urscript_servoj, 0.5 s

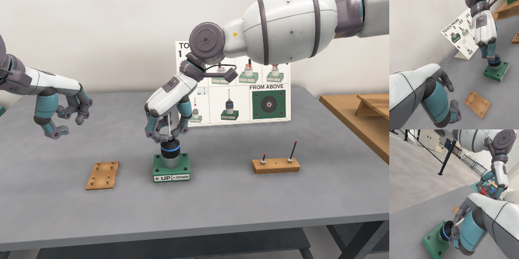R joints 115 26 -106 82 -55 46 129, 757 57 967, -1 4 -100, 0 100 4, 0, tips 23 43 133, 27 70 135, 9 56 79. L joints 91 49 -61 83 86 -64 -20, 839 268 1015, 0 0 -100, -68 73 0, 13, tips 24 -35 133, 26 -82 136, 9 -55 93. Torso joints 481. Camera 298 224 1343, 72 -38 -58, -46 -89 1
servoj([2.0074, 0.4604, -1.8527, 1.4269, -0.9611, 0.8093, 2.2545]) # right
rq_move(255) # right
set_thumb([0.023, 0.043, 0.133]) # right
set_index([0.027, 0.070, 0.135]) # right
set_middle([0.009, 0.056, 0.079]) # right
servoj([1.5796, 0.8558, -1.0713, 1.4534, 1.5022, -1.1201, -0.3424]) # left
rq_move(227) # left
set_thumb([0.024, -0.035, 0.133]) # left
set_index([0.026, -0.082, 0.136]) # left
set_middle([0.009, -0.055, 0.093]) # left
set_torso([0.481])

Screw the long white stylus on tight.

servoj([2.0353, 0.4780, -1.8924, 1.4764, -1.0028, 0.7158, 2.3782]) # right
set_thumb([0.026, 0.053, 0.128]) # right
set_index([0.029, 0.060, 0.130]) # right
set_thumb([0.024, -0.034, 0.134]) # left
set_middle([0.008, -0.055, 0.093]) # left
